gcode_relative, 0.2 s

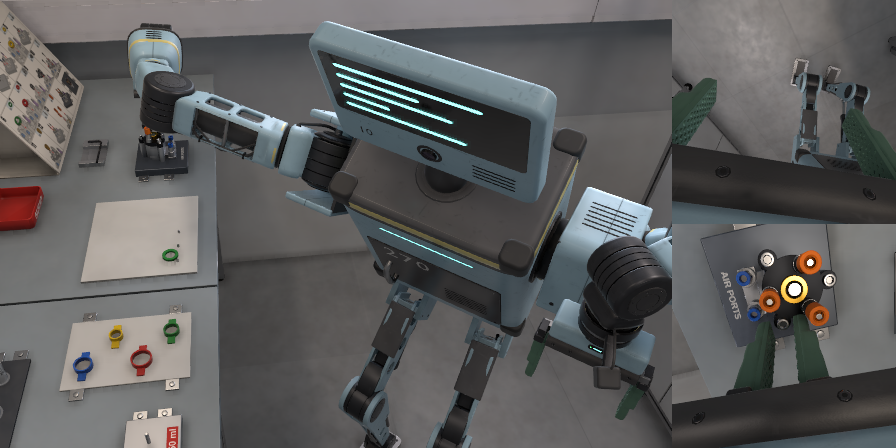R -2 -788 88, 20 4 -98, 66 -75 11, 18. L 319 292 244, 0 0 -100, 0 -100 0, 110. Base. Camera 909 260 951, -65 -38 -66, -53 85 3

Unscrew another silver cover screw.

T1 G91 G1 X0.1 Y0.0 Z0.0 A0.1 B0.3 C0.0 S23.3
